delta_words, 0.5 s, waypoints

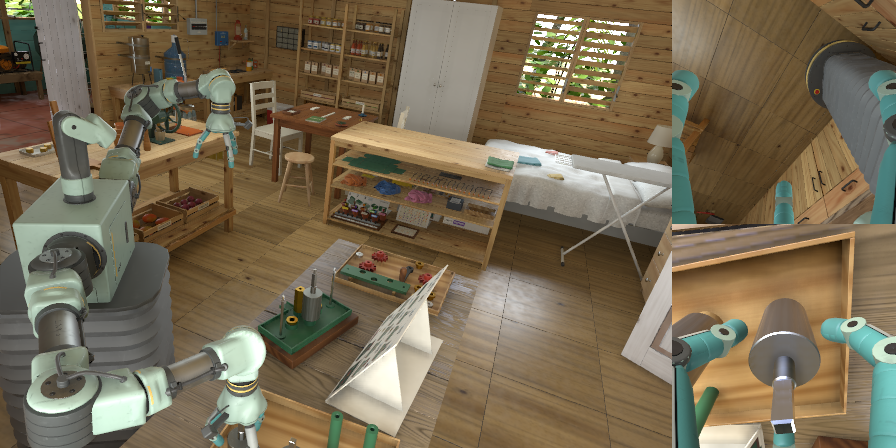R -107 809 633, 1 100 -1, -51 1 86, 70, tips 0 -42 146, 37 21 147, -38 22 147. L -341 496 1477, 0 100 0, 60 0 -80, 142, tips 0 82 147, 71 -41 147, -71 -41 147. Base. Camera 910, 5 43 90, 99 -10 0

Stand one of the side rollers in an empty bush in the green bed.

R up 1 away 1 close 17t500508500i491495500m508496500 L right 0 B500500500
